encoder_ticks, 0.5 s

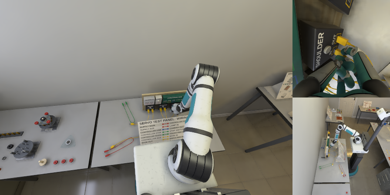R joints 26 66 108 -32 -22 -136, 554 -180 870, 46 0 -89, -70 61 -36, 21, tips 0 32 87, 13 -5 146, -2 -9 125, -9 11 146, 18 5 103. Torso joints 920. Base. Camera 14 175 1858, 59 -9 -80, -14 -99 0
2339,2804,3273,1685,1793,506,21,0,32,87,13,-5,146,-2,-9,125,-9,11,146,18,5,103,920,0,0,2048

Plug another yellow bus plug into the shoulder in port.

2334,2806,3258,1675,1802,522,21,0,29,100,-5,2,133,-12,-17,107,4,-4,133,21,7,91,920,0,0,2048
